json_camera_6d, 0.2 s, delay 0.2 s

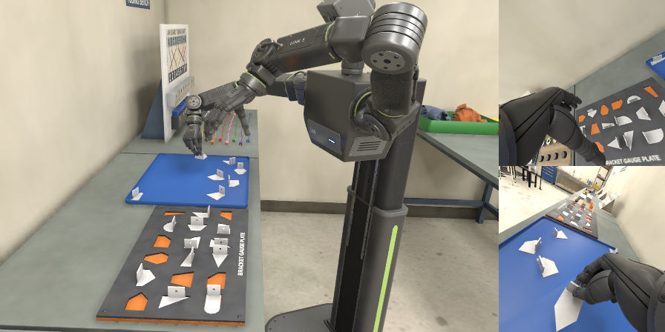R -201 -54 1511, 21 93 30, -26 35 -90, 0, tips 13 34 105, 19 45 105, 5 44 105, -9 34 48, -18 34 43. L -52 -79 908, -3 94 35, 94 -9 32, 81, tips 13 10 103, 18 -89 104, 3 -90 105, -11 -90 102, -24 -88 86. Base. Camera 571, 4 -94 -35
{"right": {"position": [-0.201, -0.054, 1.511], "rotation": [0.942, -0.114, -0.314, -0.258, 0.349, -0.901], "gripper": 0.000, "thumb": [0.013, 0.034, 0.105], "index": [0.019, 0.045, 0.105], "middle": [0.005, 0.044, 0.105], "ring": [-0.009, 0.034, 0.048], "little": [-0.018, 0.034, 0.043]}, "left": {"position": [-0.052, -0.079, 0.908], "rotation": [-0.329, -0.343, 0.880, 0.944, -0.086, 0.320], "gripper": 0.081, "thumb": [0.013, 0.010, 0.103], "index": [0.018, -0.089, 0.104], "middle": [0.003, -0.090, 0.105], "ring": [-0.011, -0.090, 0.102], "little": [-0.024, -0.088, 0.086]}, "base": [0.000, 0.000, 0.000]}

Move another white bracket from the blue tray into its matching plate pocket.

{"right": {"position": [-0.201, -0.056, 1.510], "rotation": [0.942, -0.118, -0.315, -0.258, 0.349, -0.901], "gripper": 0.000, "thumb": [0.014, 0.047, 0.100], "index": [0.018, 0.039, 0.103], "middle": [0.004, 0.037, 0.102], "ring": [-0.009, 0.035, 0.047], "little": [-0.018, 0.035, 0.042]}, "left": {"position": [-0.052, -0.079, 0.908], "rotation": [-0.329, -0.344, 0.880, 0.944, -0.086, 0.320], "gripper": 0.081, "thumb": [0.013, 0.010, 0.103], "index": [0.018, -0.089, 0.104], "middle": [0.003, -0.090, 0.105], "ring": [-0.011, -0.090, 0.102], "little": [-0.024, -0.088, 0.086]}, "base": [0.000, 0.000, 0.000]}
